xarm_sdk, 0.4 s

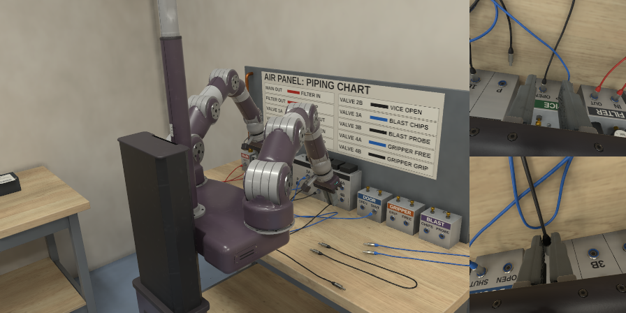R 593 33 61, 38 -1 -93, 4 100 0, 11. L 565 371 136, 25 -1 -97, 3 100 0, 32. Base. Camera -620 -929 802, 58 74 -34, 77 -63 -6
right.set_servo_cartesian([592.8, 32.6, 61.3, 179.9, 22.2, 177.9])
right.set_gripper_position(104)
left.set_servo_cartesian([565.2, 370.6, 136.0, -180.0, 14.4, 178.3])
left.set_gripper_position(285)
base.move(0.0, 0.0, 0.0)

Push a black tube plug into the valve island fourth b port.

right.set_servo_cartesian([612.6, 38.9, 47.1, 179.4, 23.1, 179.4])
right.set_gripper_position(0)
left.set_servo_cartesian([564.9, 370.5, 136.1, -179.8, 14.4, 178.3])
